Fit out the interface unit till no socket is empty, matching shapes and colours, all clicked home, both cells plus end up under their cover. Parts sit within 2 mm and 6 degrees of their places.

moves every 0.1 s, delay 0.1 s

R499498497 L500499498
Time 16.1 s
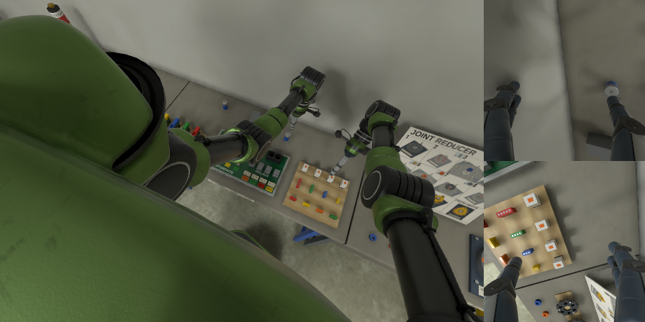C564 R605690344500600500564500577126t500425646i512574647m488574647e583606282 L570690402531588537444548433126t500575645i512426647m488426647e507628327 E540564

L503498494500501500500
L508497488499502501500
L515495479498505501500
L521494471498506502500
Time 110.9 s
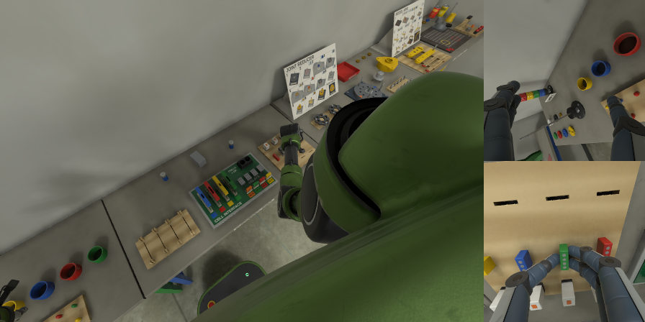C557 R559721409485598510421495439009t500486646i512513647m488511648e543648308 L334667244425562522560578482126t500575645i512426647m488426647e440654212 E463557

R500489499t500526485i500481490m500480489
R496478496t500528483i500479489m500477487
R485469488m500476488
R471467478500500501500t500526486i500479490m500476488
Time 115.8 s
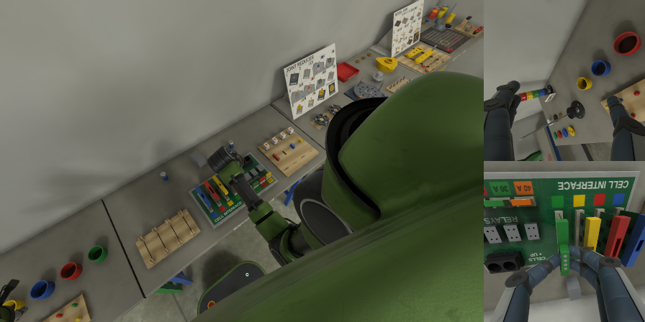C557 R488701360480598506425488435006t500489644i512512646m488511646e537654278 L334668244425562522560578482126t500575645i512426647m488426647e440654213 E463557

R501499499
hold
hold
hold
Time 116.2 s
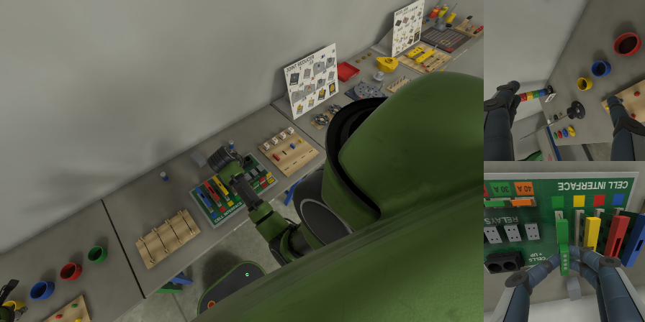C557 R488701359480598505425488435006t500489644i512512646m488511646e538654277 L334667244425562522560578482126t500575645i512426647m488426647e440654212 E463557

hold
Rt500513494i500488495m500487494
Rt500499500i500499500m500499500
Rt500499500i500501500m500501500
Rt500498500i500503500m500503500
Rt500497500i500504500m500504500
R501498500t500494500i500506500m500508500
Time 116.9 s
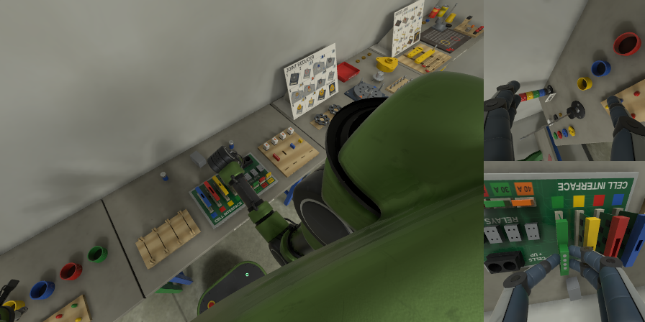C557 R488701359480598505425488435011t500486645i512514646m488513647e538654277 L334667244425562522560578482126t500575645i512426647m488426647e441654212 E463557

R501487500m500506500
R503476501t500496501
R515472510
R530476520
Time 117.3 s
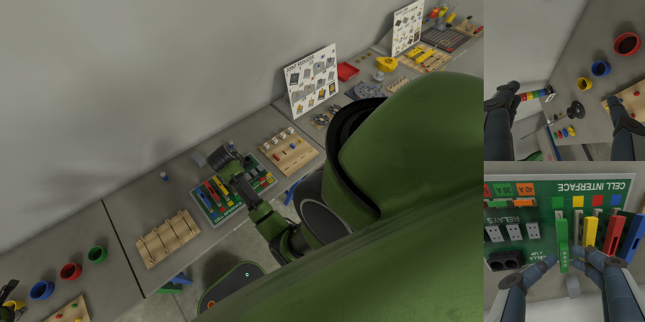C557 R488698359480598505425488435022t500480645i512519646m488519647e537654277 L334667244425562522560578482126t500575645i512426647m488426647e441654212 E463557

R544487531
R552498536501501499500
R556507539
R557511539
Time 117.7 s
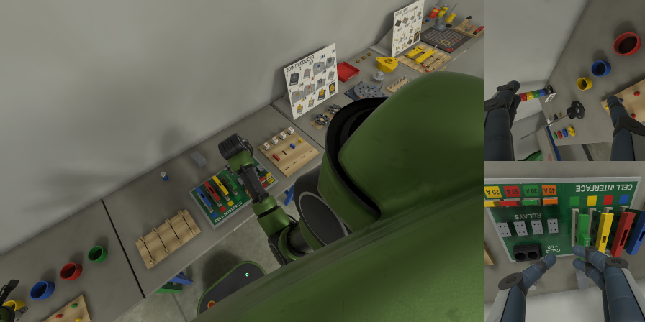C557 R499692368480598505425488435024t500479646i512520646m488520647e537654279 L334667244425562522560578482126t500575645i512426647m488426647e441654212 E463557

R558512540501501499500
R558513540502501499500
R558513539502501498500
R558514539
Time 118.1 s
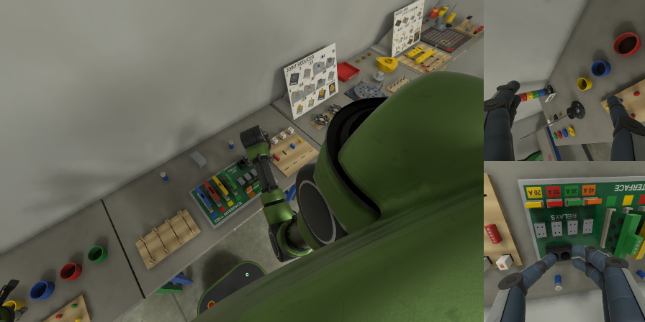C557 R517696380481598506424489436024t500479646i512520646m488520647e537654284 L334667244425562522560578482126t500575645i512426647m488426647e440654212 E463557

R558514539502501498500
R558514540
R558512539
R557512539502501499500
